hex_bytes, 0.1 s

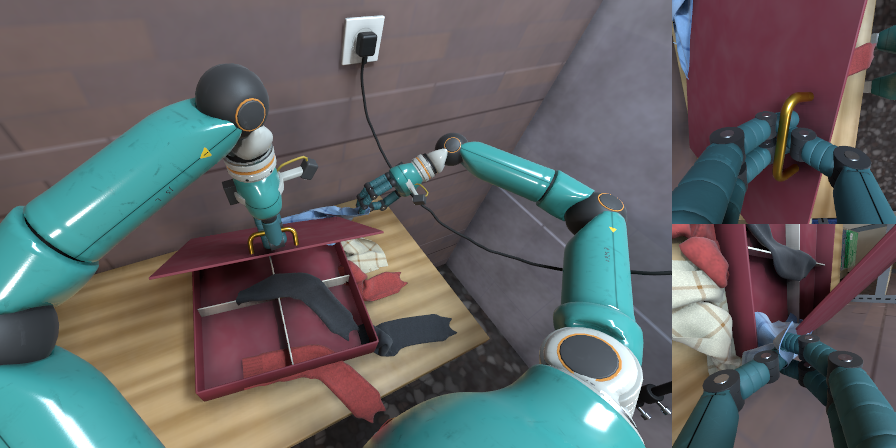R 110 552 536, -77 57 -27, -54 -82 -19, 0, tips 0 -2 145, 12 3 147, -12 1 144. L -64 413 322, 11 99 3, 38 -1 -93, 0, tips 0 1 142, 12 4 143, -12 5 143. Base. Camera 1447, 6 75 65, 100 -8 0

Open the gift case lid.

800800800800800800FFF80080080080080080080080080080E77C78E7EF7F9889FF980081381D8007E98138007EF80C800800800
